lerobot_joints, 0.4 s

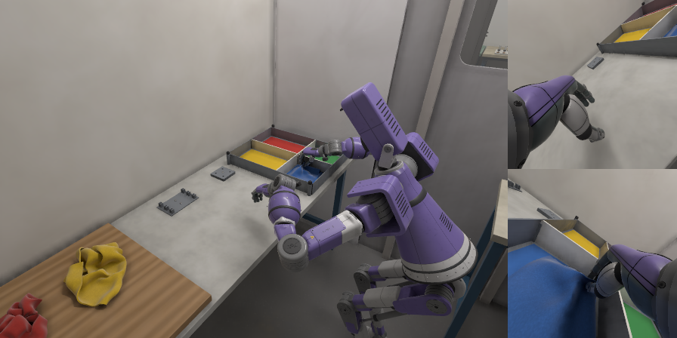R joints 74 65 -48 110 30 -49 51, 609 -293 846, 35 0 -94, 94 2 35, 2, tips 15 41 122, 20 57 125, 4 58 125, -12 55 122. L joints 90 62 -53 125 51 -70 44, 534 186 903, 15 -4 -99, -95 26 -15, 59, tips 14 -10 124, 21 -84 125, 4 -84 125, -13 -85 121. Torso joints 327. Base. Camera -105 1083 1760, 52 -67 -52, -80 -60 -2
{"right_j1.pos": 74.4, "right_j2.pos": 64.8, "right_j3.pos": -48.3, "right_j4.pos": 110.2, "right_j5.pos": 29.6, "right_j6.pos": -49.3, "right_j7.pos": 51.4, "right_grip.pos": 2, "right_thumb_x.pos": 15.1, "right_thumb_y.pos": 40.9, "right_thumb_z.pos": 122.4, "right_index_x.pos": 20.3, "right_index_y.pos": 57.2, "right_index_z.pos": 124.6, "right_middle_x.pos": 3.8, "right_middle_y.pos": 58.4, "right_middle_z.pos": 124.7, "right_ring_x.pos": -12.4, "right_ring_y.pos": 54.6, "right_ring_z.pos": 121.5, "left_j1.pos": 89.7, "left_j2.pos": 61.6, "left_j3.pos": -52.7, "left_j4.pos": 125.0, "left_j5.pos": 50.6, "left_j6.pos": -69.9, "left_j7.pos": 43.6, "left_grip.pos": 62, "left_thumb_x.pos": 14.4, "left_thumb_y.pos": -9.8, "left_thumb_z.pos": 124.2, "left_index_x.pos": 20.9, "left_index_y.pos": -83.9, "left_index_z.pos": 125.3, "left_middle_x.pos": 3.6, "left_middle_y.pos": -83.9, "left_middle_z.pos": 125.2, "left_ring_x.pos": -12.7, "left_ring_y.pos": -84.7, "left_ring_z.pos": 121.3, "t1.pos": 326.6, "forward.pos": 0.0, "left.pos": 0.0, "turn_left.pos": 0.0}

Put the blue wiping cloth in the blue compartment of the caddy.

{"right_j1.pos": 64.7, "right_j2.pos": 64.1, "right_j3.pos": -44.1, "right_j4.pos": 114.1, "right_j5.pos": 9.6, "right_j6.pos": -46.5, "right_j7.pos": 65.4, "right_grip.pos": 0, "right_thumb_x.pos": 16.1, "right_thumb_y.pos": 46.9, "right_thumb_z.pos": 120.4, "right_index_x.pos": 20.2, "right_index_y.pos": 53.3, "right_index_z.pos": 123.3, "right_middle_x.pos": 3.9, "right_middle_y.pos": 56.9, "right_middle_z.pos": 124.2, "right_ring_x.pos": -12.4, "right_ring_y.pos": 54.5, "right_ring_z.pos": 121.5, "left_j1.pos": 89.7, "left_j2.pos": 61.5, "left_j3.pos": -52.7, "left_j4.pos": 124.9, "left_j5.pos": 50.6, "left_j6.pos": -69.9, "left_j7.pos": 43.6, "left_grip.pos": 62, "left_thumb_x.pos": 14.6, "left_thumb_y.pos": -10.4, "left_thumb_z.pos": 124.3, "left_index_x.pos": 20.9, "left_index_y.pos": -83.3, "left_index_z.pos": 125.3, "left_middle_x.pos": 3.6, "left_middle_y.pos": -83.4, "left_middle_z.pos": 125.2, "left_ring_x.pos": -12.6, "left_ring_y.pos": -84.8, "left_ring_z.pos": 121.3, "t1.pos": 326.7, "forward.pos": 0.0, "left.pos": 0.0, "turn_left.pos": 0.0}
